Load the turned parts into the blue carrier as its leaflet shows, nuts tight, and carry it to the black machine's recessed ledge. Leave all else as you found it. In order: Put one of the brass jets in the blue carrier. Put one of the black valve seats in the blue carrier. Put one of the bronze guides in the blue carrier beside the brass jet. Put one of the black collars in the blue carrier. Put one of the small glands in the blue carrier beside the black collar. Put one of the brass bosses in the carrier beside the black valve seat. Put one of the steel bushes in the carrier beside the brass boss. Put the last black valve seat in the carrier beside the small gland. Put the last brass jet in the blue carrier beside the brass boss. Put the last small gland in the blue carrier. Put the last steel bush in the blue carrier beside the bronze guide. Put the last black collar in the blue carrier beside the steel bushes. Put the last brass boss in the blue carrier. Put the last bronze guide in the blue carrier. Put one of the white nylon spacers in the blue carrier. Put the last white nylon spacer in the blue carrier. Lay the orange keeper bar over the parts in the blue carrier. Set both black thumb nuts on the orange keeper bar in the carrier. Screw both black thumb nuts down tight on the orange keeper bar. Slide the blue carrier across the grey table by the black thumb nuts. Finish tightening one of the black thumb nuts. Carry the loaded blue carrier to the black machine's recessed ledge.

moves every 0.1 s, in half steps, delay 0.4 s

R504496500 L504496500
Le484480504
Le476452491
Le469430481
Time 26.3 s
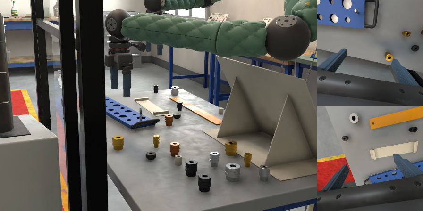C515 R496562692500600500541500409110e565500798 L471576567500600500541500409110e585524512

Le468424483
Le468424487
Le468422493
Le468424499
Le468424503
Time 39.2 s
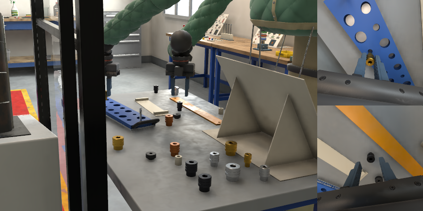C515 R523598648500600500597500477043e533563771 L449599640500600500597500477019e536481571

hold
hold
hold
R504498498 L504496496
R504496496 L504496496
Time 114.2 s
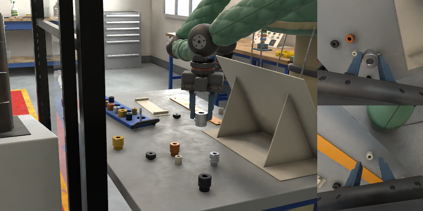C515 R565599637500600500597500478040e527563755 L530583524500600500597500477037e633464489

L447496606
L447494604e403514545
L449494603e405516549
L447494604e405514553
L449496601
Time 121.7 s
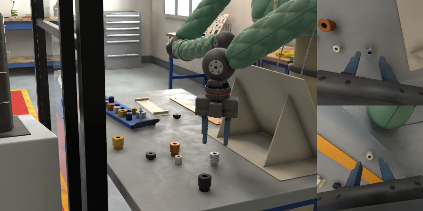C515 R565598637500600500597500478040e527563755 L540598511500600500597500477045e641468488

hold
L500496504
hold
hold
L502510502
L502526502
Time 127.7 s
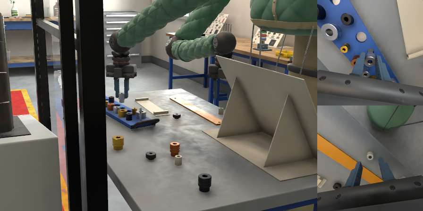C515 R564598637501600500597500478040e527563755 L466599636500600500597500477025e545486555

hold
hold
hold
L506496498
L506496496
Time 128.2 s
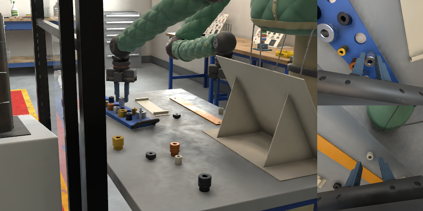C515 R564598637501600500597500478040e527563755 L466602636500600500597500477025e545489556

L506496496
hold
hold
hold
L502498500
L502500500
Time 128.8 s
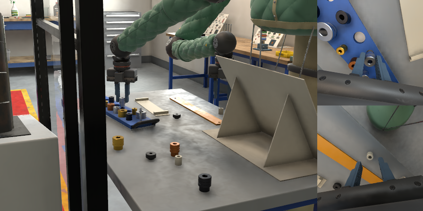C515 R564598637501600500597500478040e527563755 L466602636500600500597500477025e545489555

L504504500
L504506500
L504510500
L502512500
L502512500
L502510500
hold
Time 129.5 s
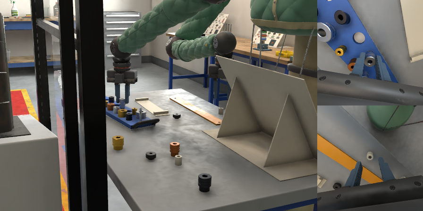C515 R564598637501600500597500478040e527563755 L466604636500600500597500477025e545490556

L504500498
hold
hold
L502498500500500500511
hold
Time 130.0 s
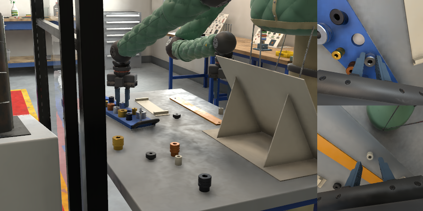C515 R564598637501600500597500478040e527563755 L466607636500600500597500477025e545492557

hold
hold
L504494498
L504476498
L504454496500500500516
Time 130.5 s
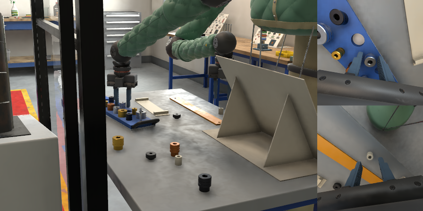C515 R564598637501600500597500478040e527563755 L466607636500600500597500477036e545492557

L506424488
L513408472
L524420441
L536444415
L541474399e546478429
L541490395e548484433
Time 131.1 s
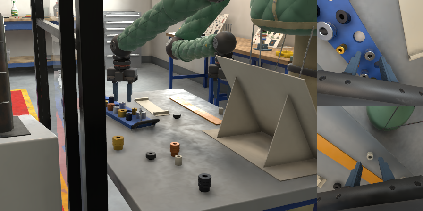C515 R564598637501600500597500478040e527563755 L467599635500600500597500477052e546487554

L541496395
L543498393
L545498393
L543496395
L543496393e560492444
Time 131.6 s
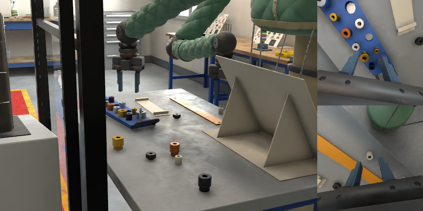C515 R565598637501600500597500478040e527563755 L474587614500600500597500477052e556476535

L543496395e561490448
L543496393e561496452
L543498395e563498454
L541498397e561496458
L541498395
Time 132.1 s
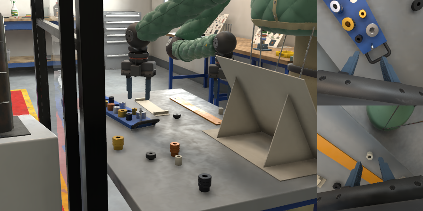C515 R565598637500600500597500478040e527563755 L485587587500600500597500477052e574473517

L541496397
L541496395
L541496397e553494473
L541496395498498500500
L541496397
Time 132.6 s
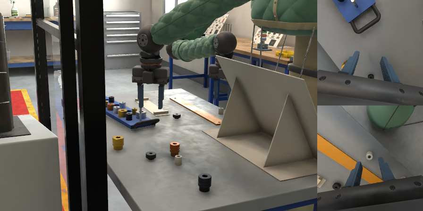C515 R565598637500600500597500478040e527563755 L496587560500600501597500477052e592470504

L543498395
L543498397
L541496397e546500485
L541496395e542498487
L541494397
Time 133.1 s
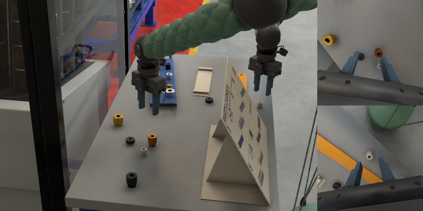C528 R596716684501600500571500430040e625681804 L492705625500600500572500430052e561586539

L483496389
L481496391
L482500392
L481506391e516510487
L483524408e504514499
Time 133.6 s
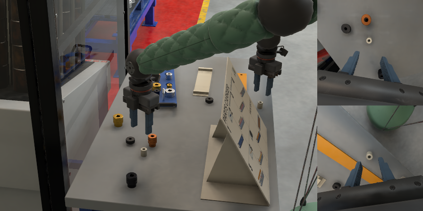C528 R596716684501600500571500430040e626681805 L487705596500600500572500430052e572585527

L489542428
L494548458
L497534485
L500516500
hold
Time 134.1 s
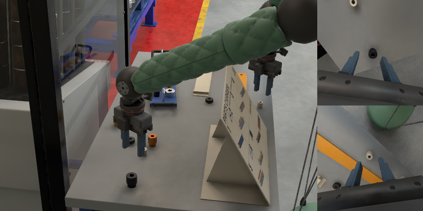C528 R596716684500600500571500430040e626680805 L482708568500600500572500430052e579586520

hold
hold
hold
L502496503
L502496506
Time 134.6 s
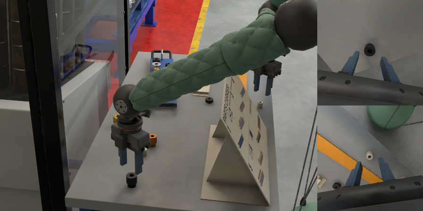C528 R595716684501600500571500430040e626680805 L480716563500600500572500430052e578590521

hold
hold
L504496502
hold
L504498502
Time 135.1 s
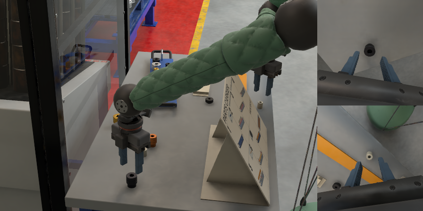C528 R596716684501600500571500430040e626680805 L481716563500600500572500430052e578590521

L504510502
L503524505
L503538505
L502540503
L504534502
L503520501
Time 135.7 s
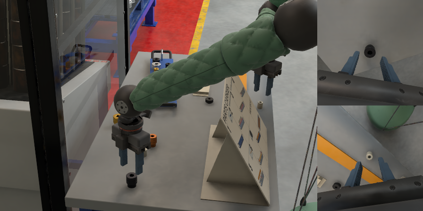C528 R596716684501600500571500430040e626680805 L481718563500600500572500430052e578590522

L503510501
L504504502
hold
hold
L501496502500500500467
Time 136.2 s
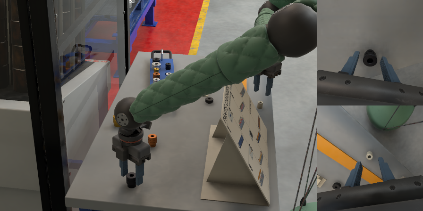C528 R596716684501600500571500430040e626680805 L481727564500600500572500430052e576595524

hold
hold
hold
hold
hold
L504490502
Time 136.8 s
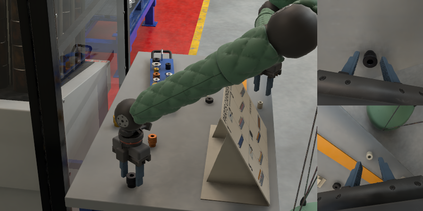C528 R596716684501600500571500430040e626680805 L481728564500600500572500430042e576596525

L504472502e493490504
L503446501
L502412503
L504390514
L510394541
L517414570e488468508
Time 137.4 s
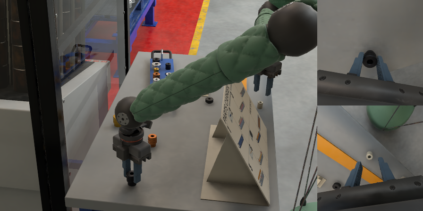C528 R596716684501600500571500430040e626680805 L481725564500600500571500430031e576595524

L521448598
L522476610
L525494615
L525494620e452508548
L527496618e448502553
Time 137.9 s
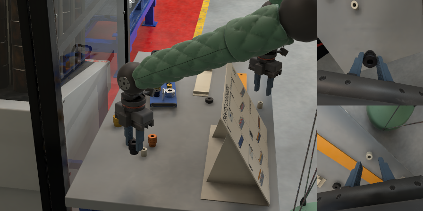C528 R596716684501600500571500430040e626680805 L483702574500600500572500430031e580584519

L527494614
L528494616
L525492615
L526498617e447510568
L527498614
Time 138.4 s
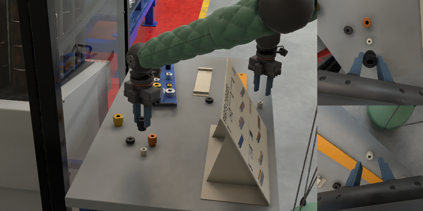C528 R596716684501600500571500430040e626680805 L488702603500600500572500430031e571583528

L527496618
L526496617
L527496618e451516582
L525496615e454512583
L527494618e454516590
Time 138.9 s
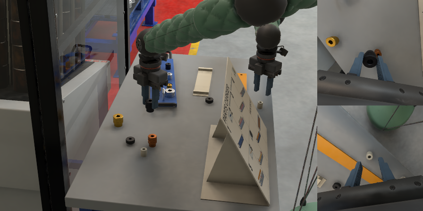C528 R596716684501600500571500430040e626681804 L494701633500600500572500430031e559584541

L525496615e458520589
L526494617e460518593
L526496617e465518592
L527496618e466520598
L526496617e471520598
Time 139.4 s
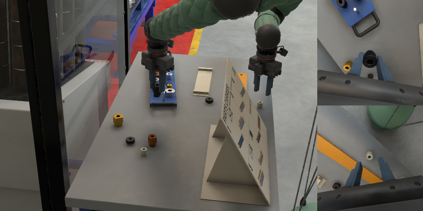C528 R596716684501600500571500430040e626681804 L500701663500600500572500430031e548586559

L526496617e472520604
L528496616
L527502614
L524514611
L521542591
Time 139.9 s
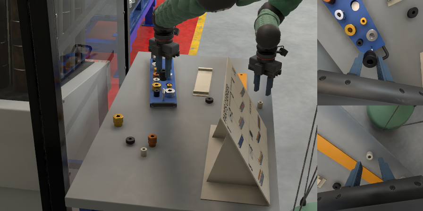C528 R596716684501600500571500430040e626681804 L505701692500600500572500430031e539589582

L516564566
L511570536
L503558512
L501540497
L502526496
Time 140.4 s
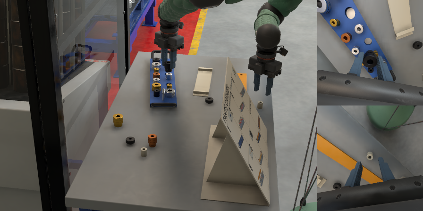C528 R596716684501600500571500430040e625681804 L511707719500600499572499430031e535595606

L502512496
hold
hold
hold
hold
